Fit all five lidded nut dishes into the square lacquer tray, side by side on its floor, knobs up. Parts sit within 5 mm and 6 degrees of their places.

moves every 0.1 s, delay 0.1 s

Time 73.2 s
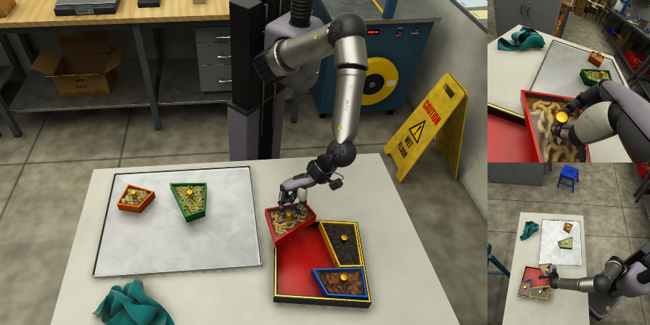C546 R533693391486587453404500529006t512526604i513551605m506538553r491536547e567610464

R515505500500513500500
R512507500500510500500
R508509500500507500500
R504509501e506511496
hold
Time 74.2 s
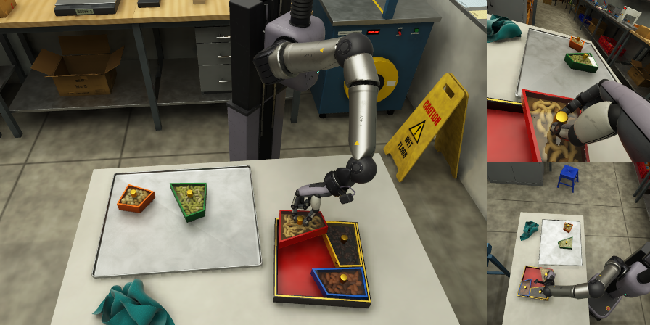C546 R540698391476587458412499548006t513526604i513551605m506538553r491536547e572619460

R500500502500501501500
R500500502501502503500
R500502502
R500503501
R500504501
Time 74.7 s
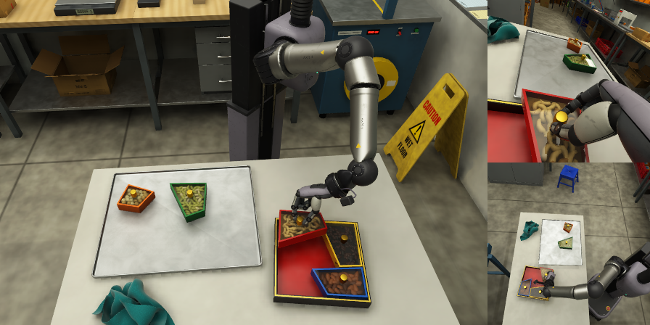C546 R540699391473587459413497550006t514526604i513551605m506538553r491536547e573621460

R500505502e505507500
R500505502e507509502
R501505502e507509502
R501504501
R500504501
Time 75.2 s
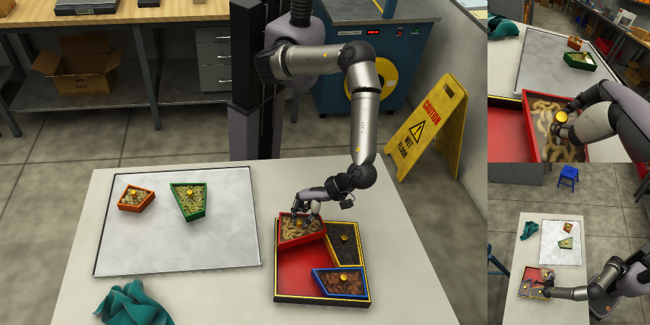C546 R540702391473587459413497550006t514526604i513551605m506538553r491536547e575624460

R500504501
R500504502
R500505502
R500505502
R499505501
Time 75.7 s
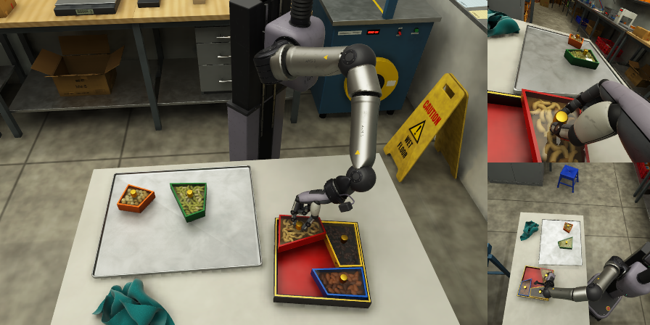C546 R540705391473587459413497550006t514526604i513551605m506538553r491536547e575626459

R499505501
R499504501
R500504502
R500504502
R500505502
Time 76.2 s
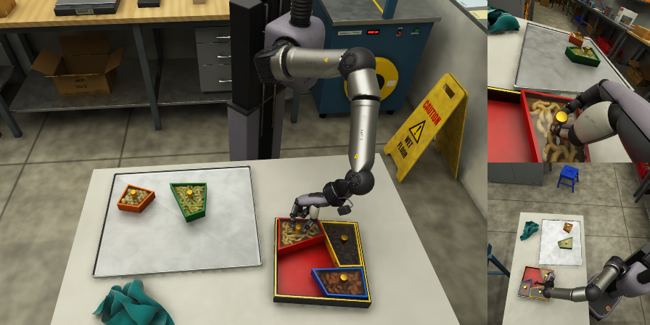C546 R540708391473587459413497550006t513526604i513551605m506538553r491536547e576628458

R500505501
R500504501
hold
R500501502
Rt500512496
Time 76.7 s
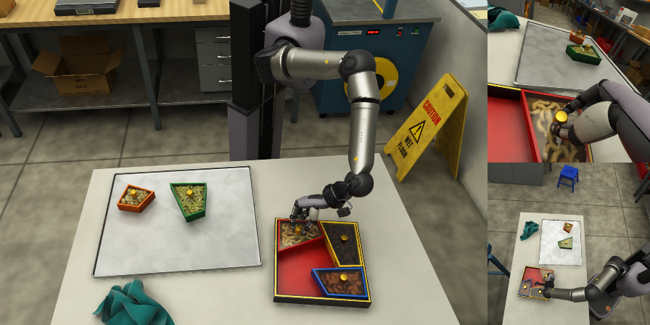C546 R540709391473587459413497550006t514526604i513551605m506538553r491536547e576629458

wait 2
Rt500506498i501494498
R500500501t500501500i500501500
R500499501t500499500i500502500
R500497501t500498500i499503500
R500491501t500497500i499503500
R499483502t500492500i500508500m500500502r500499502
R493474505500503500500t500489500i500512500m500499505r500499504
R484469509500506500500t499492500m500499504r500500505
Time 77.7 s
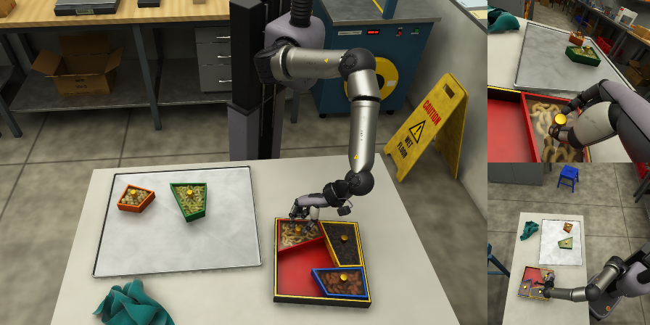C546 R540706391473587459413497550016t514519604i513558606m506538554r491535548e575626459

R469473515499512500500m499500505r500499505
R456481520499516500500m499500505r500499504
R448490524499519500500r500499503e490493494
R446495525500520500500m500499503
R445498525500521500500r500500501
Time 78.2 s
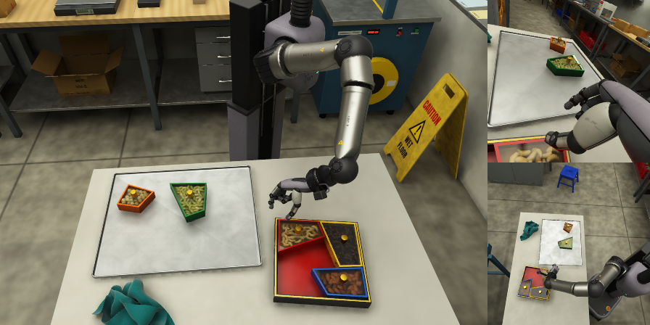C546 R522697398465587465426498567026t513513604i513566605m505537561r491534554e571620459

R445499524499521500500e487503485
R445499524499520500500e486505483
R446499524499520500500e481504481
R446499524499520500500e474501479
R446500524499521500500e469502478
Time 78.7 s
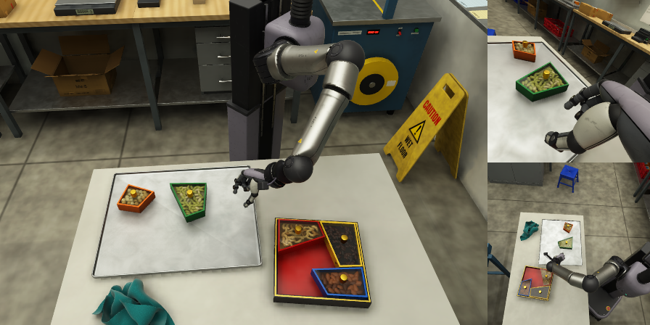C546 R499697408457587476449499586026t513513604i513566605m505536563r491534555e565620452

R446501524499520500500e467503478
R448502523499519501500e465505479
R454505521500517501500
R461510518500514500500
R470514513500511500500
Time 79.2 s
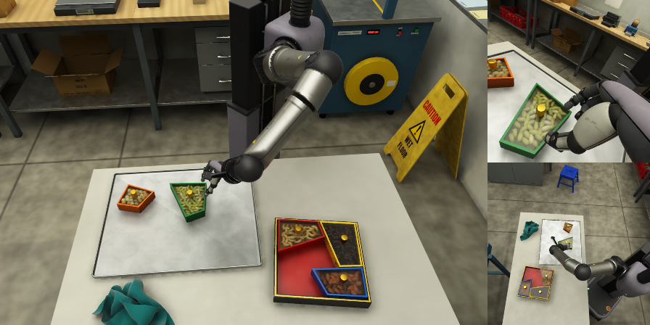C546 R475698419451587489478500598026t513513604i513566605m505536563r491534555e550622443

R479516510499507501500
R489515506499504501500
R497512504e499511495
hold
R501502501
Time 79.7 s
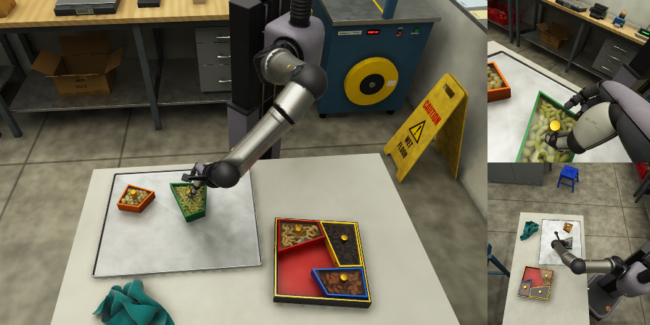C546 R465705423450586494489500599026t513513604i513566605m505536563r491534555e542627438

hold
hold
hold
R499504500
R498509499
R498512499
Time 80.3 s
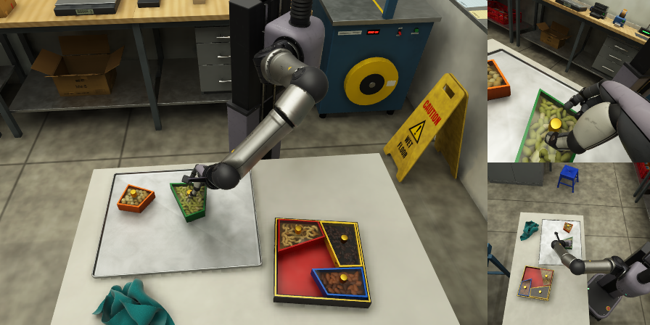C546 R465706423450586494489500599026t513513604i513566605m505536563r491534555e543628437

R499511499t500504500i500495500
R500508500t500505500
R500506501t500505500i500495500
Rt500504500i500494500
Rt500504500i500494500
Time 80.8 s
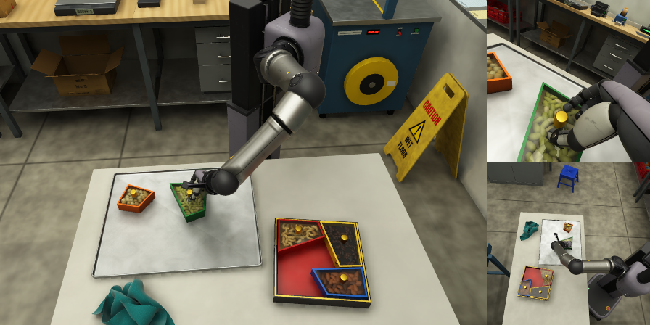C546 R465711423450586494489500599019t513517604i513561606m505536563r491534555e541632436

Rt500504500i500494500
Rt500504500i500494500
Rt499504500i500494500
Rt500504500i501494500
Rt500504500i500498500
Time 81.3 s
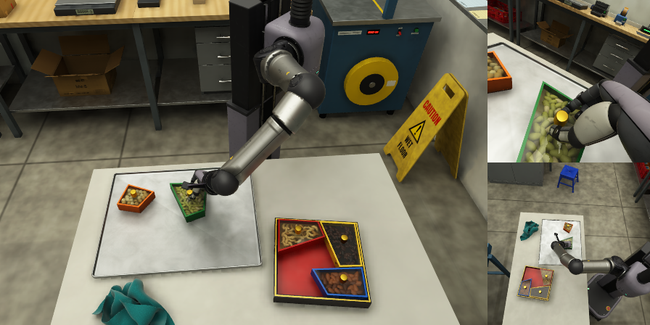C546 R465711423450586494489500599009t513523605i513552606m505536563r491534555e541632436

Rt500501500i500498499
Rt500505499i501492498m500500499
Rt501509497i502487496m500500497r500500498
Rt501513496i502485495
R500498500m500500497r500500498
R500491500t501514496m500500497r500500498
R501481500r500500498
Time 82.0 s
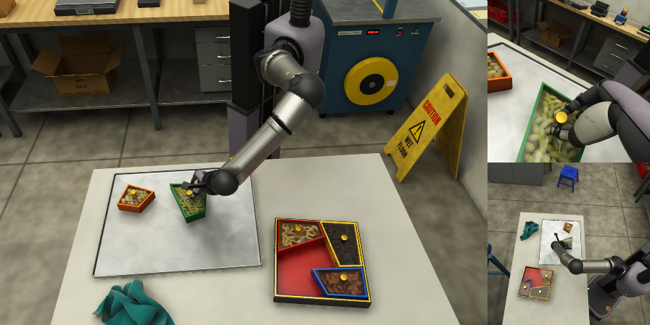C546 R465711422450586494489500599006t512524604i513549606m505537559r491534553e541632436

R503467500500498500500m500500497r500500498
R505458499500495500500
R510461494500489500500t502514496m500500497r500500498
R514472490500483500500
R517483487500479500500
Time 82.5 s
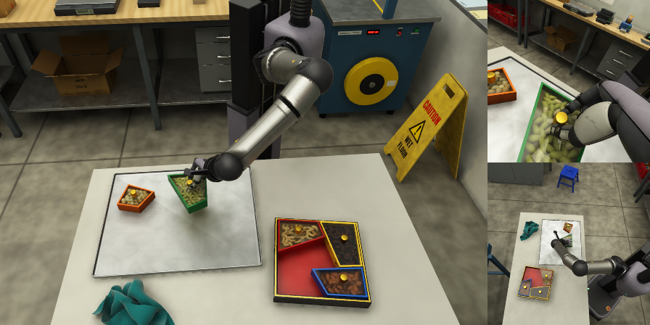C546 R468696420452587488477500597006t512524604i513549606m505537555r491534550e548622442

R518491487500478501500m500501498r500501498e519488515
R518495487500478501500
R518498487500478500500
R518498487500478500500
R518499486500478500500r500501499
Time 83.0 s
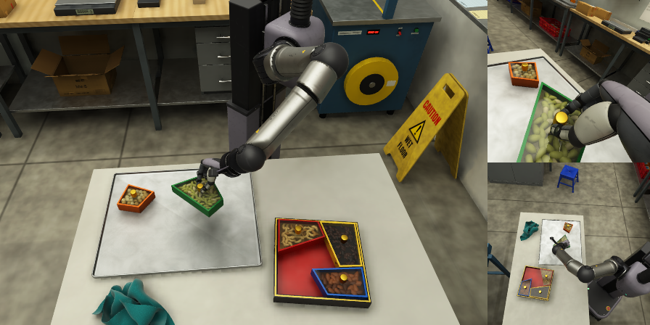C546 R475694413457587474448500585007t512524604i513549606m505538553r491535548e555619447

R517499486500478500500
R517499486500478500500
R517499487500478500500
R517498487499478500500
R517498487499478500500
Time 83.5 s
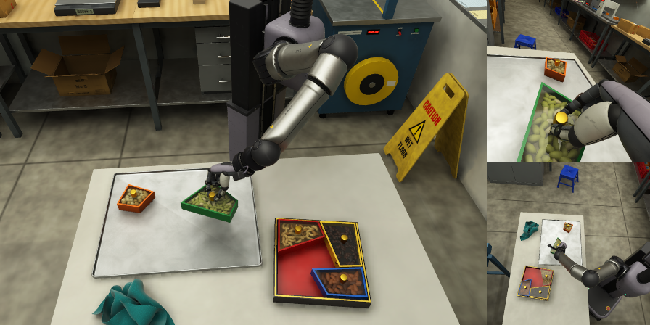C546 R484694406470586459419500559007t512524604i513549606m505538553r491536547e561615454

R517498486500478500500
R517498486500478500500
R517498486500478500500
R517498486499478500500
R517499486500478500500
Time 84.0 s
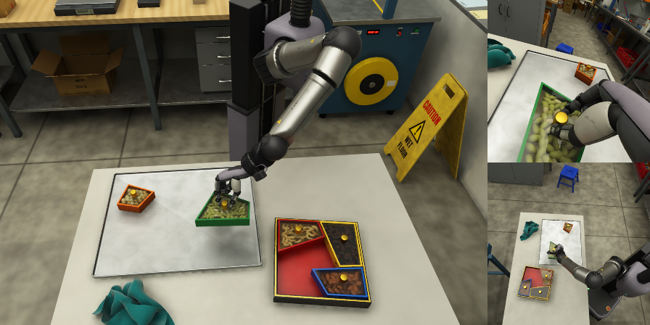C546 R492694398486586452404500527007t512524604i513549606m505538553r491536547e563613457

R517499485500478499500
R517499485500478499500
R516498486499478500500
R516498486499478500500
R517498485500478500500
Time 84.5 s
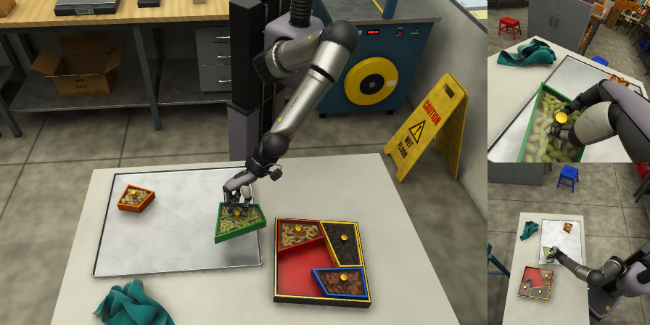C546 R500694391504586450400500492007t512524604i513549606m505538553r491536547e561610459

R517498485500478500500
R517498485500477500500
R517498485500477500500e485494495
R517498485499478500500t503514496e483494495
R517498485500478500500e481495494
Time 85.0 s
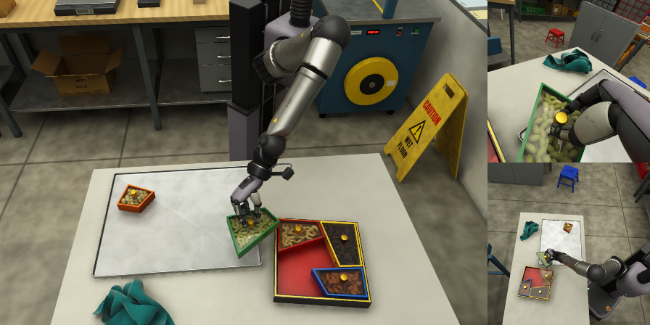C546 R508693384520587454408500461006t512524604i513549606m505538553r491536547e556607458

R517498485500478499500
R516498484500478499500
R516499485499478499500
R517498484499478500500
R517498484500478500500
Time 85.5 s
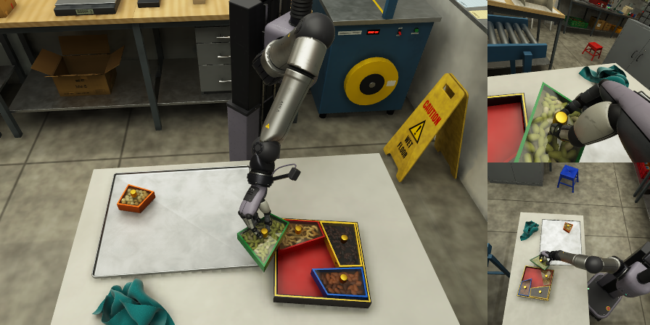C546 R515694377535586464427501432007t513524604i513549606m505538553r491536547e545604455

R517498484500478500500
R517498484500478500500e460501492
R517498484499478500500e458504492
R517498483499478500500e460507492
R517498484499478500500e472512489
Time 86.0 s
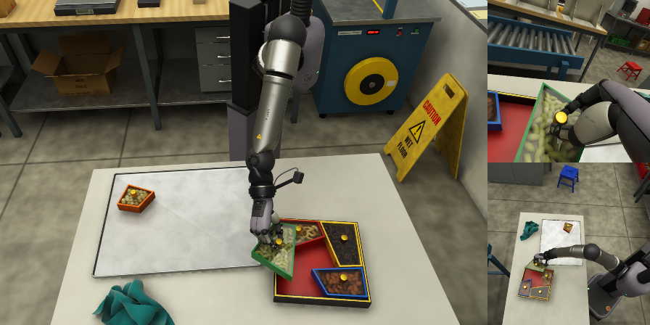C546 R524694369545587478455500410007t513524604i513549606m505538553r491536547e529604451

R517499484500478500500e486515487
R517500485500478500500
R516501486500480500500
R514503488500483500500
R512505491500486500500
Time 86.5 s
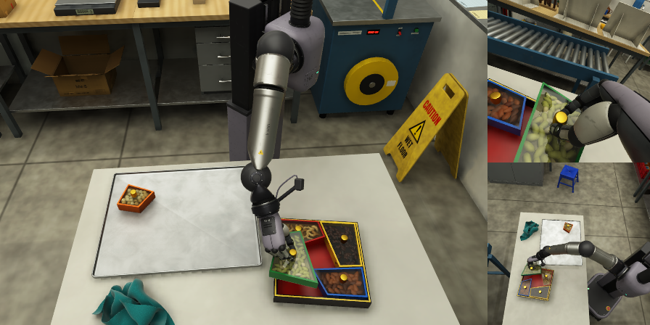C546 R531694362550587494488500401007t513524604i513549606m505538553r491536547e522610446

R509507493500488500500
R505508496
R503509498500496500500
hold
R500502501
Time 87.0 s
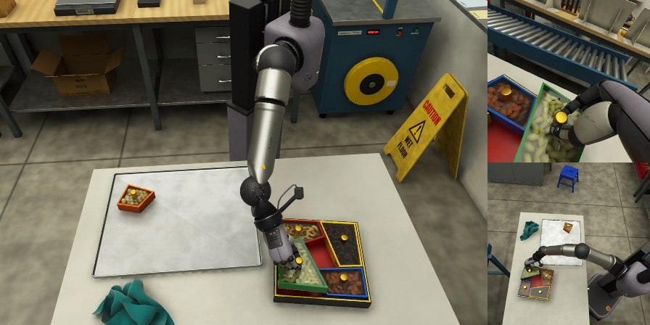C546 R534698359550587501502501400007t513524604i513549606m505538553r491536547e523617441

hold
hold
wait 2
R501499503499499500500
R501500504497497500500
R500502504
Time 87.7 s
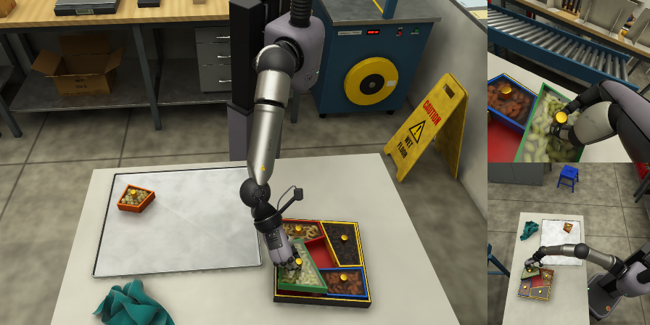C546 R534699359550587501502500400007t513524604i513549606m505538553r491536547e522618441

R500503502
R500504501
R500505501
R500505501e495504498
R500505502e495504498
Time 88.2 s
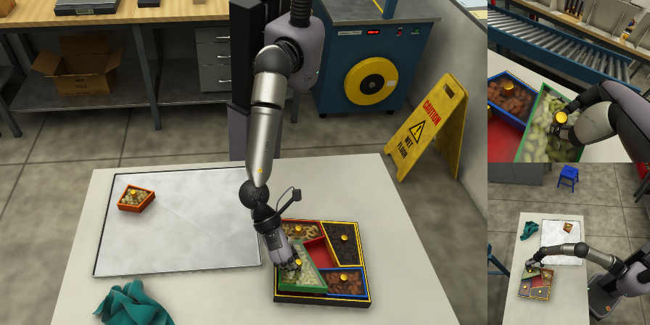C546 R534701360550587501504498400007t513524604i513549606m505538553r491536547e520619440

R500504501e496504498
R501505501e498505498
R501505501e498505498
R500505502e498505497
R500505502e498504498
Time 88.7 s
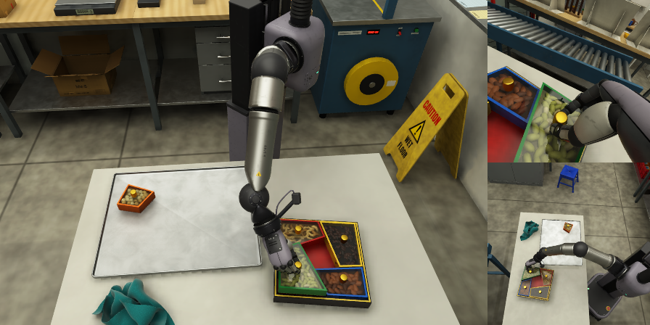C546 R534704360550587501504498400007t513524604i513549606m505538553r491536547e519620439

R500505501e498505498
R500505501e498505498
R500505501e498505498
R500505502e498504498
R500505502e498505497
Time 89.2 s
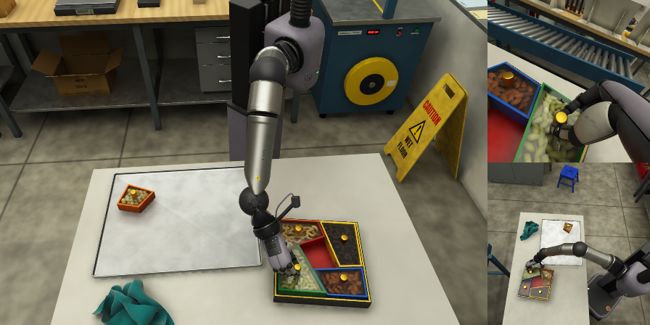C546 R534707360550587501504498400007t513524604i513549606m505538553r491536547e518622438

R500505501e498505498
R500504501e498505498
R500502501e499503499
Re500502499
R500500501500500501500
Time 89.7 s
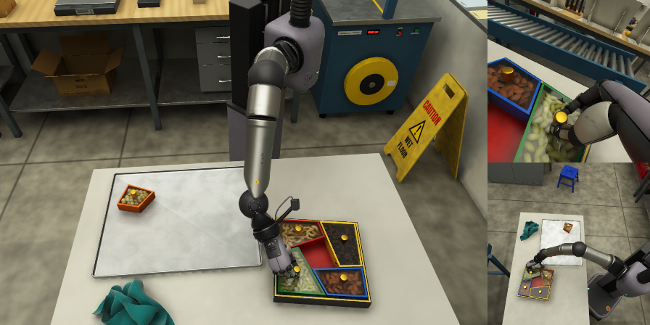C546 R534710360550586500504498400006t513525604i513549606m505538553r491536547e517624438

hold
Rt500514496
R501501501t500510497i502490497
R501500501t500504499i500497499
Rt500499500i500501500
R500499501t500498500i499502500
R500497501t500497500i499503500
R500490501t500496500i499504500
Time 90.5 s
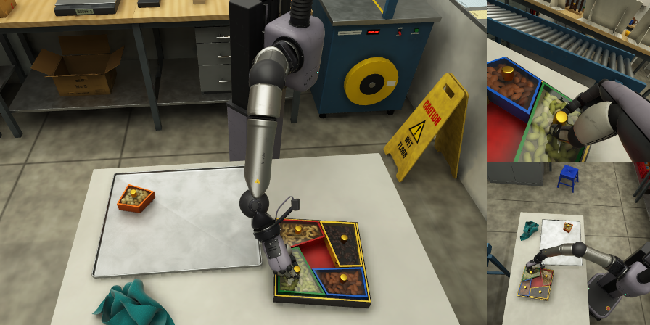C546 R534710360549587500504498400009t513523605i513551606m505538553r491536547e518624438

R499482502t500489500i500513499m500499504r500499504
R493472506500502500500t500491500i500513499m500499503
R484468511500505500500t499495500i500509500m500499506r500499505
R470473519500509500500t500499500m500500505r500499504e488472519
R457482527500512500500m500500505r500499504e481474521
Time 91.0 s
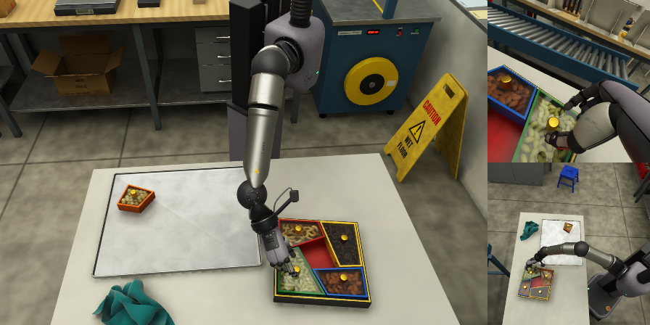C546 R532701361549587499502498400025t513513605i513565605m505536557r491535551e519617441

R449492532501514499500m500500503e489479517
R446496533501514499500m500500502e504485510
R446498531500515500500e514492504
R446498530500515501500e508495503
R447499531500515501500e504498501
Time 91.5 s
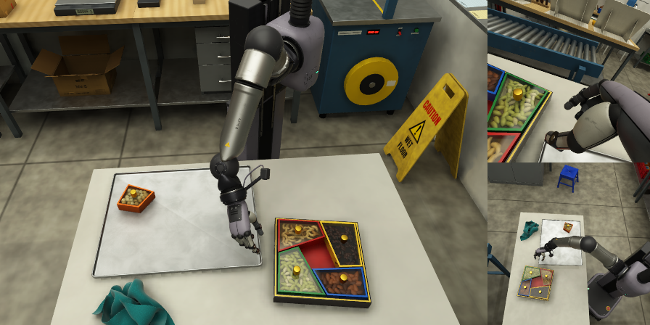C546 R507697376549586488478499402025t513513605i512566606m505536562r492534555e517608448

R447499532500515500500e501500499
R447500532500515500500e496502499
R447499532500515500500
R447500532501515500500e490505498
R447499532501515500500e492510494
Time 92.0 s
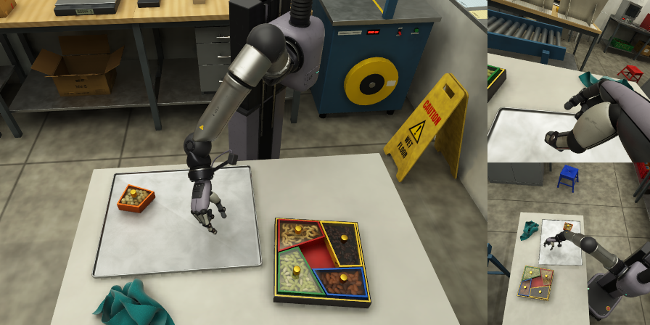C546 R484697388545587478458498409025t513513605i512566606m505536562r492534555e516607449

R447499532500515500500e490510494
R447499532500515500500
R447500532500515500500
R447500532500515500500
R448500532500515500500e480516495
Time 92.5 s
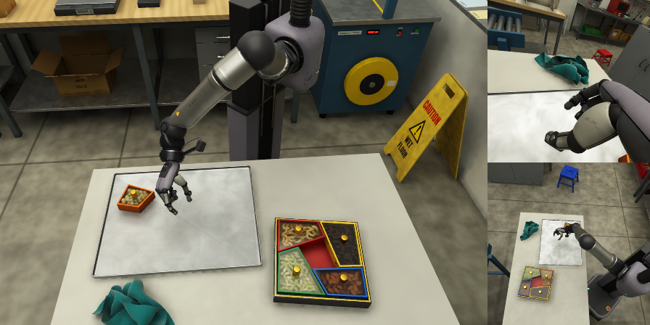C546 R457697404538586467436499423025t513513605i512566606m505536562r492534555e508612447

R449500532500515500500e482521492
R449501531500515500500
R450502529500515500500
R454506527500513500500
R461510523500511501500
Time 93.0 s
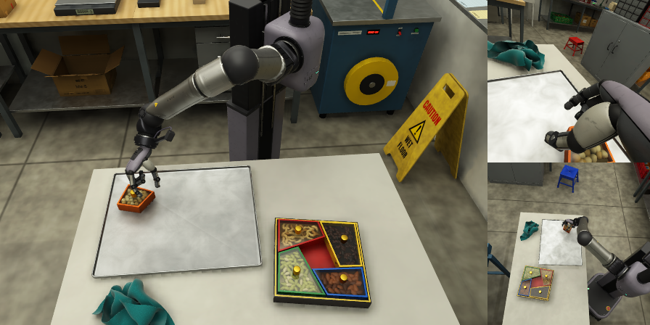C546 R433697418530586459420500441025t513513605i512566606m505536562r492534555e498622445

R471515517500508501500
R481517512500506501500
R490516507e491518497
R496512503500502500500e496515496
R500507501e498510497
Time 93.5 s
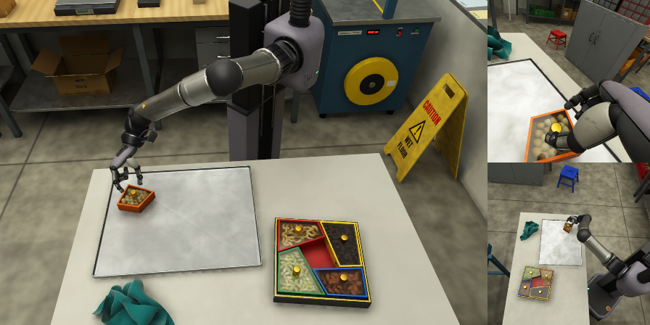C546 R422704424525586456414500449025t513513605i512566606m505536562r492534555e492629445

R501502500
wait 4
R502499500
hold
hold
hold
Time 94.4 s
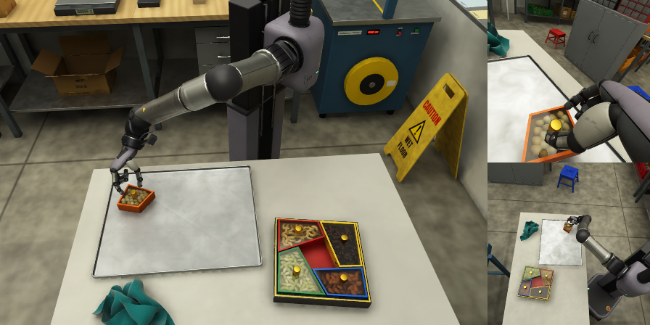C546 R421706424525586456414500450025t513513605i512566606m505536562r492534555e491631444

R502504501
R504509501
R504512501
R503511501t499504500i500495500
R502508501t499505500i500494500
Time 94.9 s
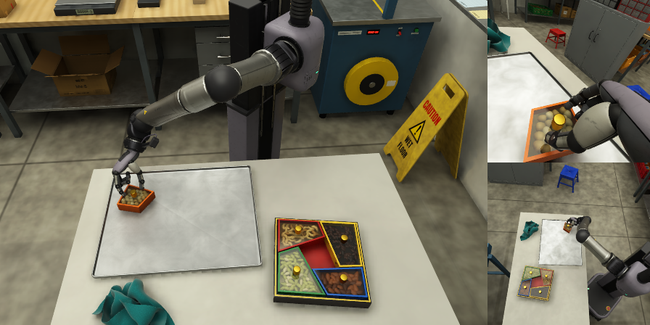C546 R422709424525586456414500450025t513513605i512566606m505536562r492534555e491632444

R502505500t500505500i500493500
Rt500505500i500493500
Rt500504500i500493500
Rt500504500i500493500
R501499501t500505500i501493500
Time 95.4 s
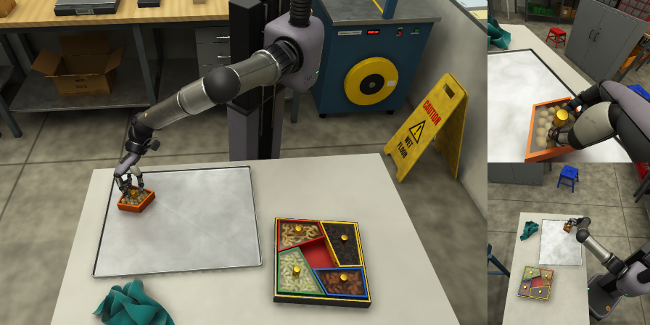C546 R422711424525586456414500450013t512520605i512555606m505536562r492534555e490633444

Rt500505500i500498499
Rt500505500
Rt500503499i501494498
Rt501506498i502488497m500500498r500500499
Rt501511496i503484495m500500497r500500497
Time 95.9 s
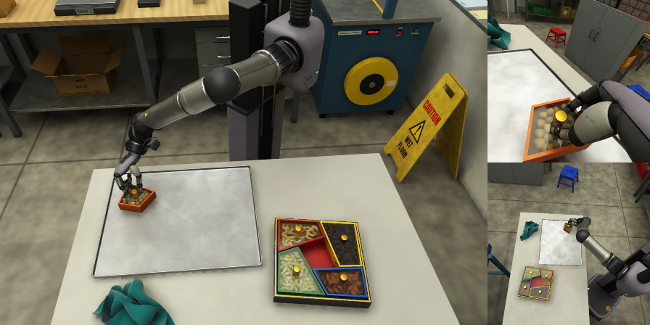C546 R422711424525586456414500450007t513524605i513551605m505537562r492534555e490633444

Rt501513496
Ri502488496m500500497
R501498500t501511497i501490497r500500498
R501491500t501507498i500493498m500500497r500500498
R501481500t501506498i500494498r500500498
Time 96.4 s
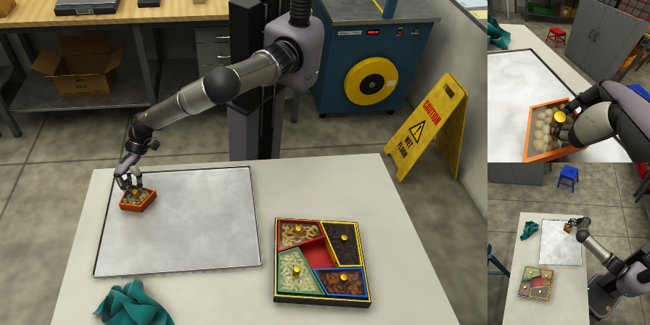C546 R422710424525586456414500450006t513524604i514549606m506537557r492534551e490632444

R505467499500501500500t501506499m500500498r500501498
R513458497500503500500
R530461490500507500500t501508498i501493498r500501499
R546471484500510500500t501509498i501492498m500501498r500501499
R558484479500512500500t502511497i502490497r500501499
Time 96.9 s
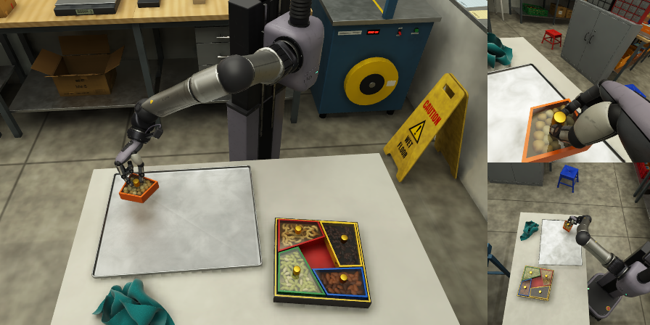C546 R429697422523586455411500455007t513524604i513549606m506537556r492535549e499624443

R563492478500513500500t502511497i502489496r500501499
R564497478500514500500t501513496i502488495m500500499r500501499
R565499478501514500500t501513496i502487495m500500499
R565499478501514499500r500500499
R565499478500514499500
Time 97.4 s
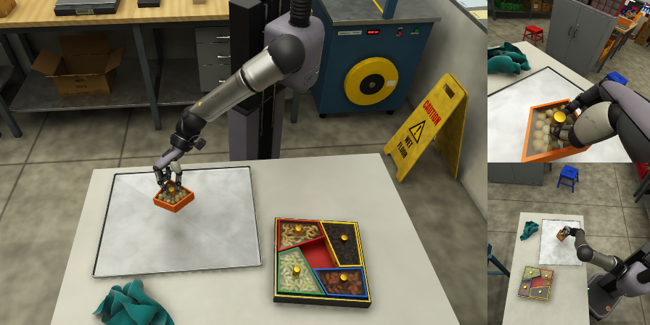C546 R457694411512586451403499475007t513524604i513549605m506538553r491536548e528612444

R564499479500514500500
R564499479500513500500
R563499479500513500500
R562498478500514499500
R562499477500514499500
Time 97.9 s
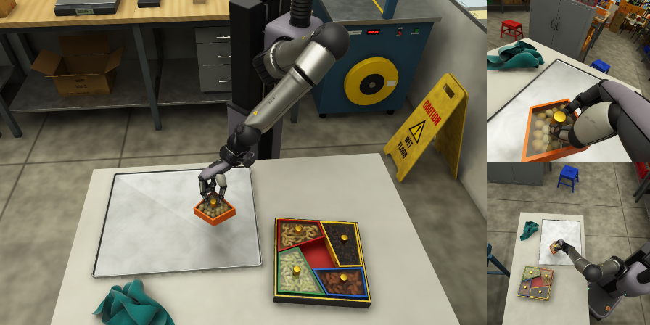C546 R485694401501586449400499497007t513524604i513549605m506538553r491536547e555610454

R562499477500514500500e522502516
R563500478500514500500e519505512
R563499479500514500500
R563499479500514499500
R563499479500514500500
